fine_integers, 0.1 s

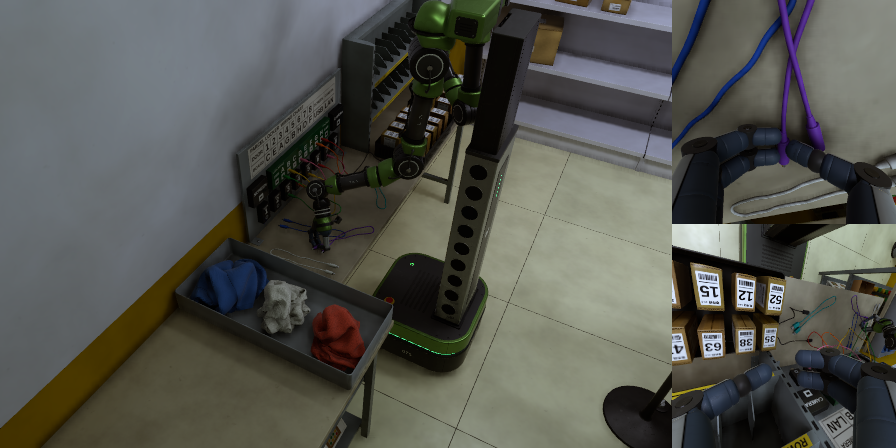R 301 -322 314, 10 46 -88, -24 87 43, 22, tips 0 -20 129, 12 19 131, -12 19 131. L 352 432 0, 12 14 -98, -85 52 -3, 4, tips 0 10 127, 12 -11 129, -12 -10 130. Base. Camera -433 1743 1490, 35 -66 -67, -88 -48 1
30070,-32213,31370,-3165,28892,6946,2222,0,-1996,12941,1152,1924,13099,-1151,1947,13120,35229,43211,-45,-14592,25853,900,350,0,1006,12692,1151,-1084,12877,-1152,-1025,13030,0,0,0

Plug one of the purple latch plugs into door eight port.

30094,-32214,31371,-3163,28889,6959,2236,0,-1999,12973,1151,1976,13091,-1151,1896,13113,35202,43262,-180,-14590,25873,907,0,0,188,12249,1152,-405,12617,-1151,-202,12615,3,-21,-1
